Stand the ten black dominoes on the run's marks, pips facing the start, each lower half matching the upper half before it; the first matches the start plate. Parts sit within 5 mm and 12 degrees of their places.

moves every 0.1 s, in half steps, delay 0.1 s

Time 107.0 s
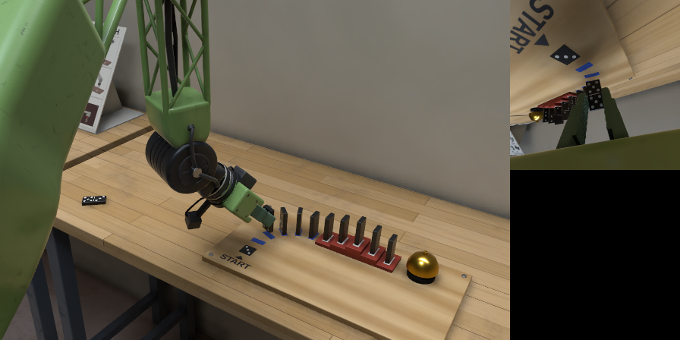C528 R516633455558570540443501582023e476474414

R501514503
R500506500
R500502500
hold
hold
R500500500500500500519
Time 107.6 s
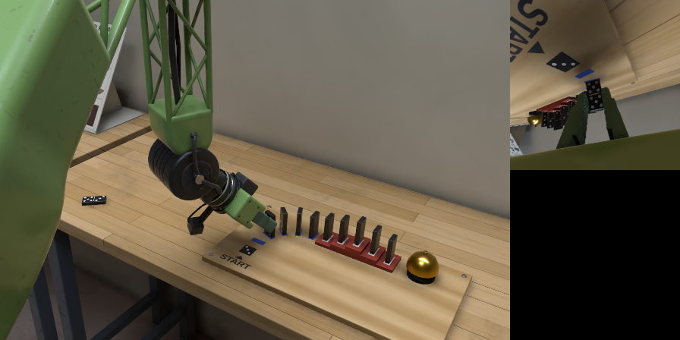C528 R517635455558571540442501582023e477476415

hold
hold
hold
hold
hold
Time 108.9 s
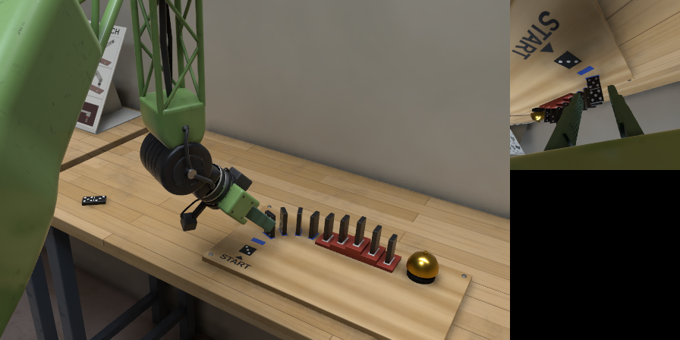C528 R511630453556572542440500580043e472469411

R404494537485452520500
R406502544485448522500
R411504541487450521500
R414504532486452517500
R417506522478446510500
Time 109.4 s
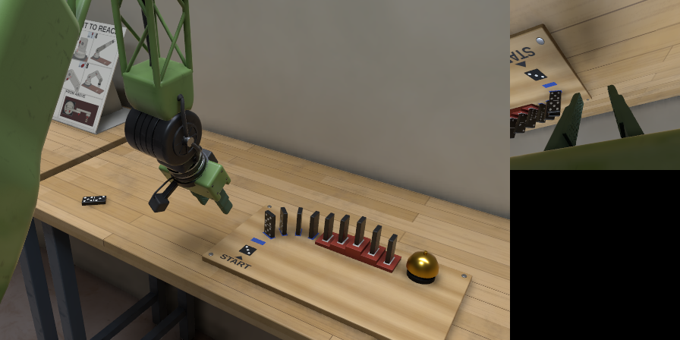C528 R487629463523584549412496548043e468463406

R421508517472440502500
R430510516468434494500
R436508516468432488500
R438508516471436487500
R434506515476440488500
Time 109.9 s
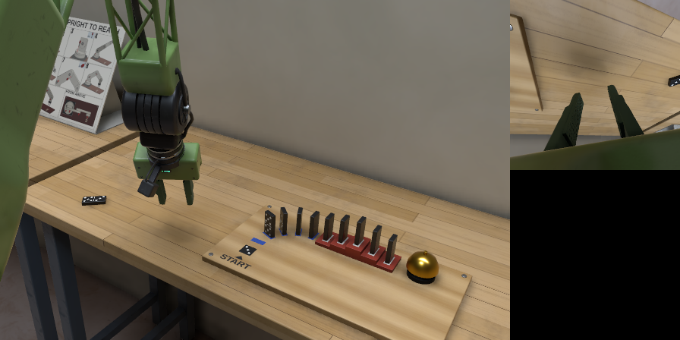C528 R469631467503594533400504498043e463463407

R426508514478440491500
R410510512473436492500
R406514512472432489500
R422514509472434481500
R448510507477442474500
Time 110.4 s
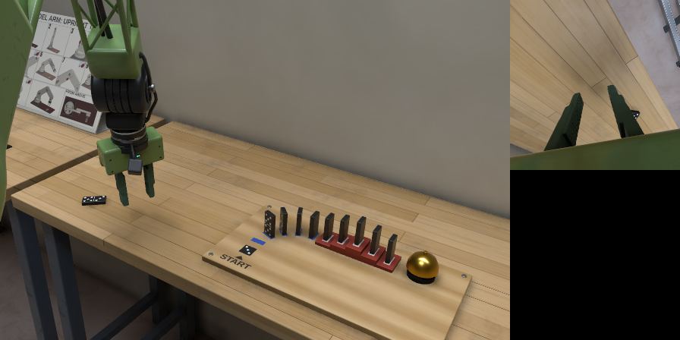C528 R446634471502600508424506436043e444469412

R471508512483450467500
R485504520486454464500
R485502527485452460500
R477502533485448453500
R459500535485444449500
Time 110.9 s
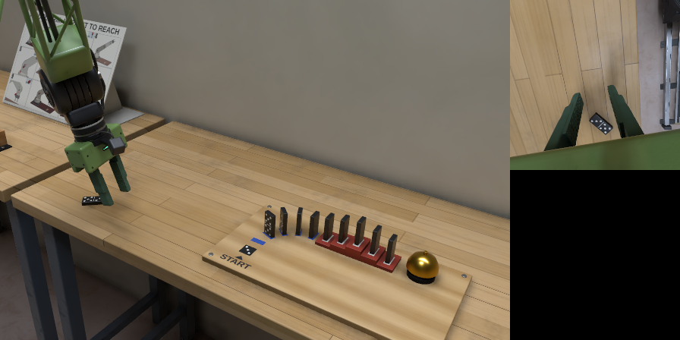C528 R439635476533594499466511407043e425478417

R449500536483444448500
R447496536483450453500
R455494530487462460500
R468494521494476473500
R481496513498486485500
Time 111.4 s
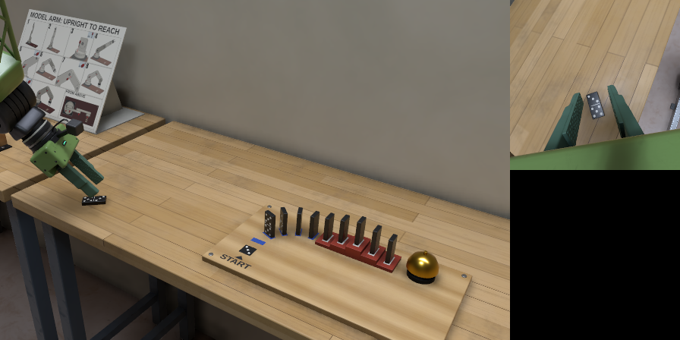C528 R426634485566574509512501401043e403491419

R492498506500492492500
R496500501499496496500
hold
hold
R501516498500500500491
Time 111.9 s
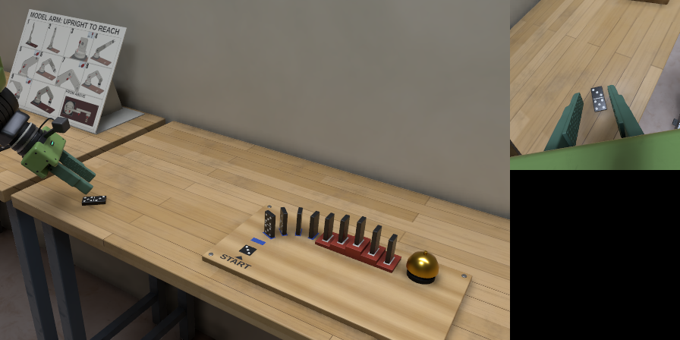C528 R425634486570571512517500401043e401492419

R501530498
R501536498499502502500
R500530500
R500524500500500500500
R500518500
